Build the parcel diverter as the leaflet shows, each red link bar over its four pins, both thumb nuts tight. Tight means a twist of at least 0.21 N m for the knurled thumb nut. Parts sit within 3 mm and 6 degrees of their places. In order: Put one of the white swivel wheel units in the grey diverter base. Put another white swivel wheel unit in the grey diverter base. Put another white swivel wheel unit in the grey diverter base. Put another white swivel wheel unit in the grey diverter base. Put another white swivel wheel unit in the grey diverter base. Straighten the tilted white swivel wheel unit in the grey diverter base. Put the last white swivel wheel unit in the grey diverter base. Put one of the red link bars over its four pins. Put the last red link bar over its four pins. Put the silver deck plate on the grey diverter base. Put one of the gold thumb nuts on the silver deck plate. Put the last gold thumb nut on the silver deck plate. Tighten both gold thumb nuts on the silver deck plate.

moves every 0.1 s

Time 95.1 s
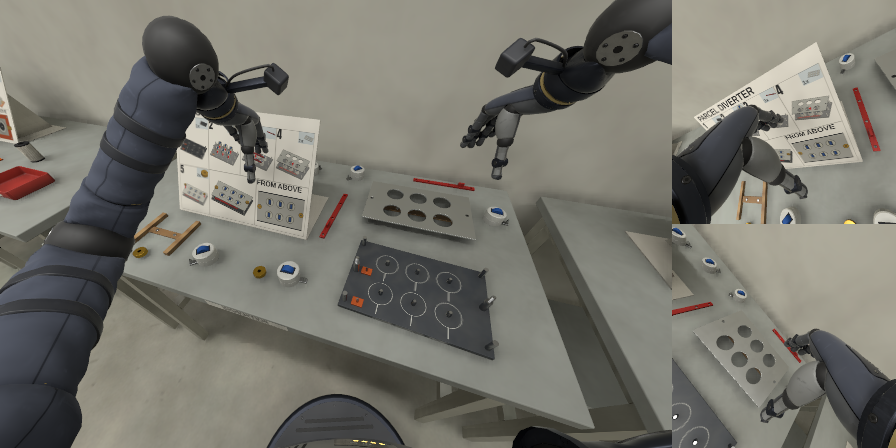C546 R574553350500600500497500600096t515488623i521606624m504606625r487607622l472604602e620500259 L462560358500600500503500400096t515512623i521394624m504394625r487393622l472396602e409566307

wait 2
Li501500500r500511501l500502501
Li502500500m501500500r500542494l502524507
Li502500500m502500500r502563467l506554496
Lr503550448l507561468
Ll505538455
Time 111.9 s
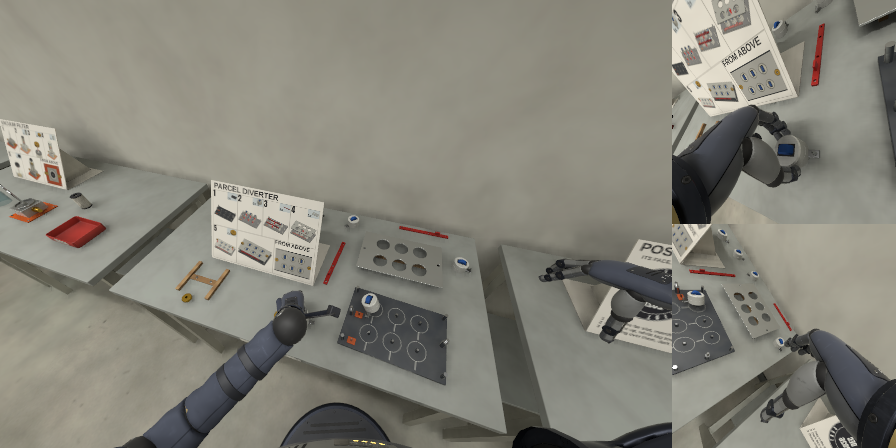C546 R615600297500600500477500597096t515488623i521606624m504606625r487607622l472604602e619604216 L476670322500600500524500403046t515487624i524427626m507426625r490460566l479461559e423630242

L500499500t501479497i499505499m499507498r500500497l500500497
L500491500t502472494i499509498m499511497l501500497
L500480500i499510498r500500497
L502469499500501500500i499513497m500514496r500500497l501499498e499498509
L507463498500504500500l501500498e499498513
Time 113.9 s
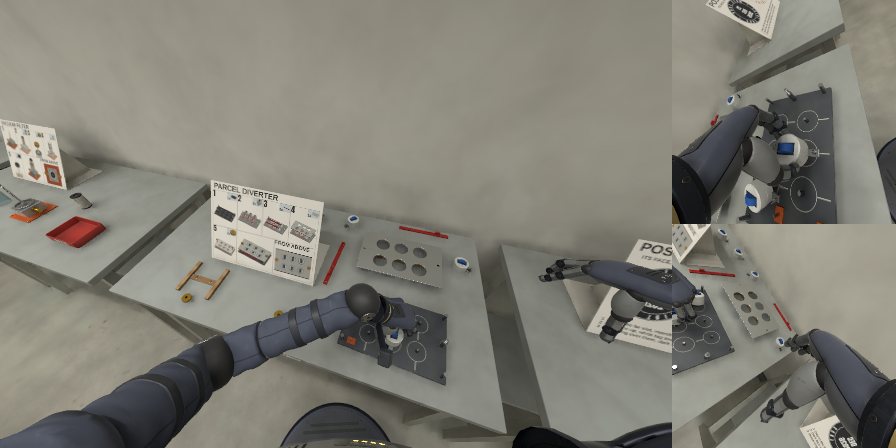C546 R615600297500600500477500597096t515488623i521606624m504606625r487607622l472604602e619604216 L543658304500600500401500483042t515483624i524426625m506426625r490458556l478458551e443621279

L505517499
L500509500
L499503500500500500500
hold
hold
L501504499501499499500
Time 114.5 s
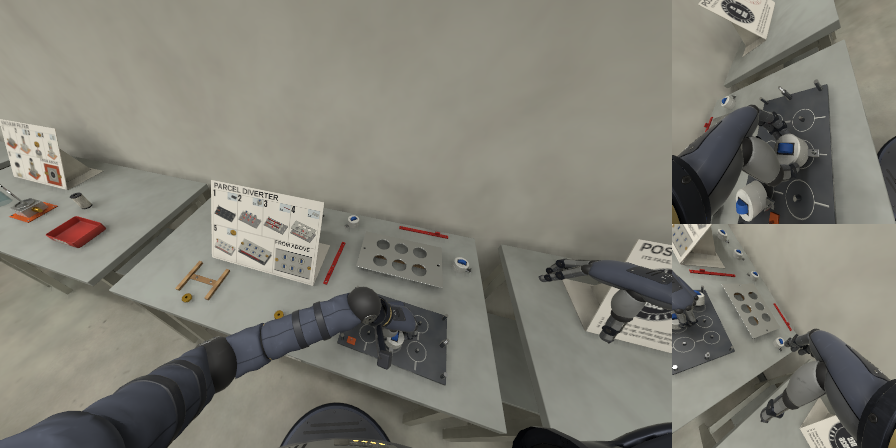C546 R615600297500600500477500597096t515488623i521606624m504606625r487607622l472604602e619604216 L544662304500600500401500485042t515483624i524426625m506426625r490458556l478458551e445621278

L501508498502499499500
L500511498
L500510500
L500506500
hold
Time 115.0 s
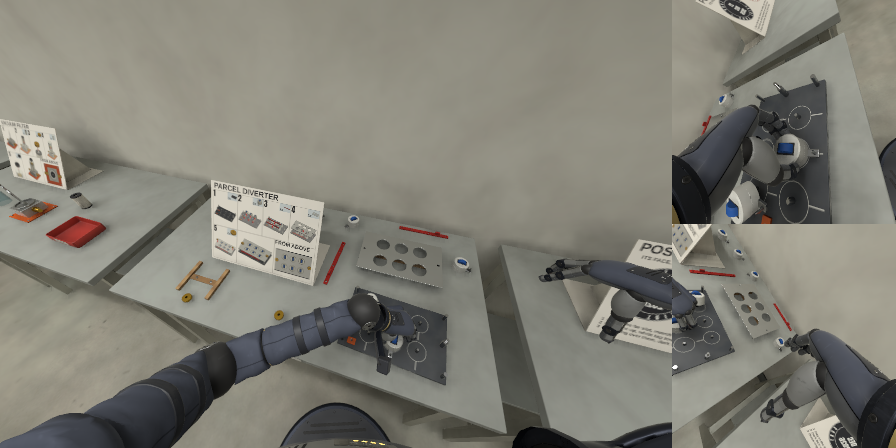C546 R615600297500600500477500597096t515488623i521606624m504606625r487607622l472604602e619604216 L544666303500600502401501484042t515483624i524426625m506426625r490458556l478458551e444623276

L500500500
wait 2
Rr500499500
Ri501500500m501500500r500480501l501492504
Ri502500500r501448487l503463506
Ri502500500m502500500r502438457l507439486
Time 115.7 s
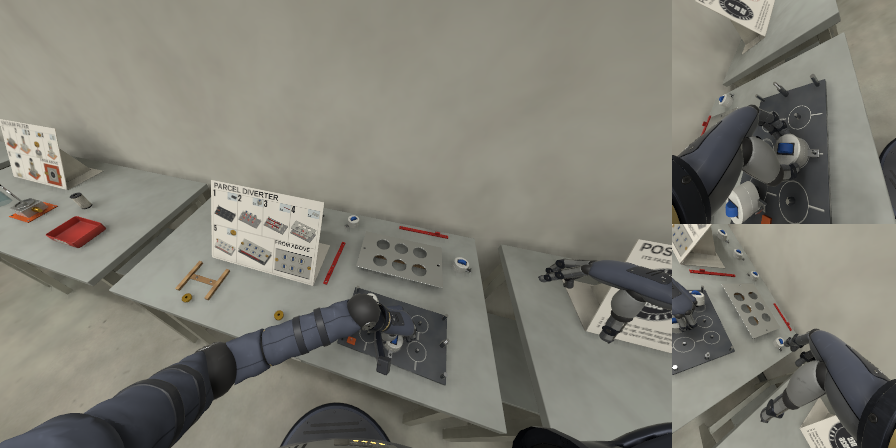C546 R615600297500600500477500597096t515488623i522605624m505606625r488566616l474578609e619604216 L544666303501600502401501484042t515483624i524426625m506426625r490458556l478458551e444623276

Rr502459447l506447460
Rl504474456
Rr501499488l500497475
Rr500500498l500500492
Rr500500498l501500498 Lt501480496i499510498m500510497r500499500
Rl501500498 Lt500493499i500503499m500503499
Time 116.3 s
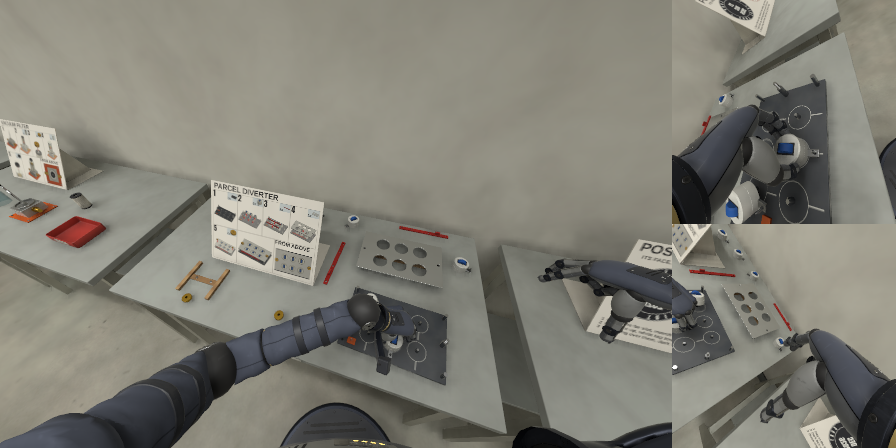C546 R615600297500600500477500597096t515488623i523606624m506606625r490540569l479538563e619604216 L544666303501600502401501484043t515484624i524426625m506426625r490458556l478458551e444623276

Rr500500498l501500498 Lt500501500i500499500m500499500r500501500
Rr500500498l500500498 Lt500502500i500498500m500498500r500501500
Rl500500498 Lt500503500i500497500m500497500
Lt500503500i500496500m500496500
Lt500507500i500491500m500491500r500500503l500501504
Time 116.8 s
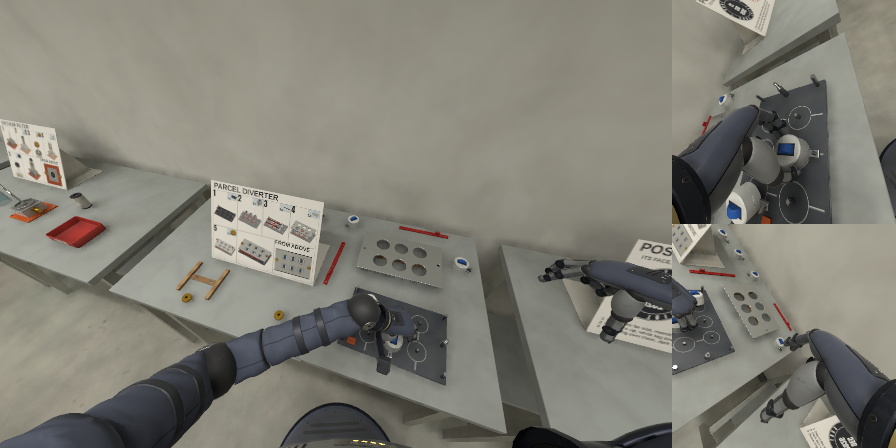C546 R615600297500600500477500597096t515488623i523606624m506606625r490540566l479539560e619604216 L544666303501600502401501484050t515487624i524423625m506422626r490458556l478458551e444623276

Lt500505500r500501504l500501503
Lt500503500r500501507l501502505
Ll500500503
L500499500r500500504l500499503
L500490500r500500502l500500502
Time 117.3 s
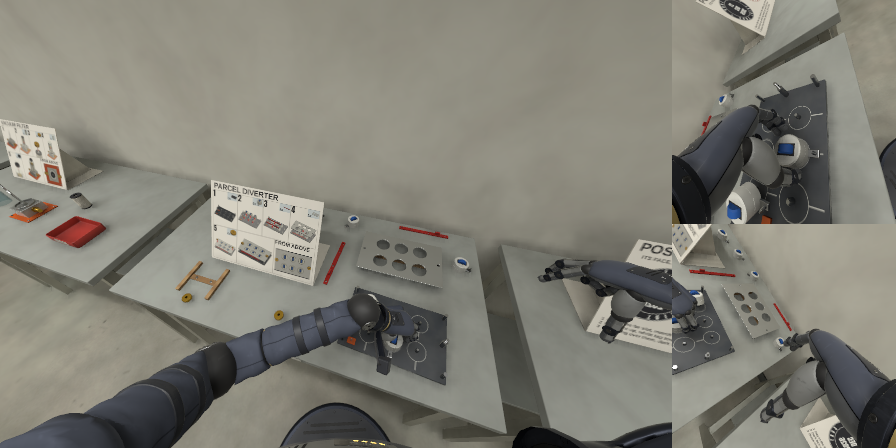C546 R615600297500600500477500597096t515488623i523606624m506606625r490540566l479539560e619604216 L544666303501600502401501484063t515492624i524415625m506415625r490460563l478460556e444623276

L498480501r500500502
L491474502500498500500
L481473503500496500500l501500501
L464480506499493500500
L448488509499490500500l500500501
